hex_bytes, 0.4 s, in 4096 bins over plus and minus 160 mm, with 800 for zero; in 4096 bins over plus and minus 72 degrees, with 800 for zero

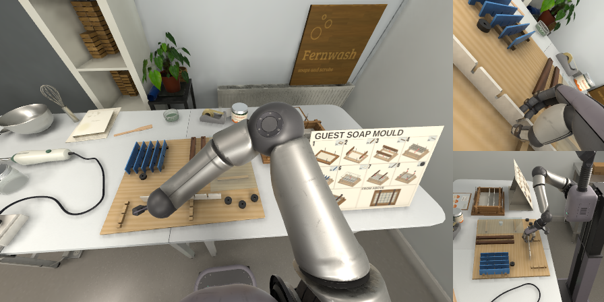R -164 522 240, 0 100 0, -3 0 100, 18, tips 13 24 105, 20 55 105, 5 54 105, -8 34 55. Base. Head -6 49. Camera 564, 0 75 66, 100 0 0

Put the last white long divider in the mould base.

800800800800800800F2E8018508018007BD8018007BD801800800800800800800800800
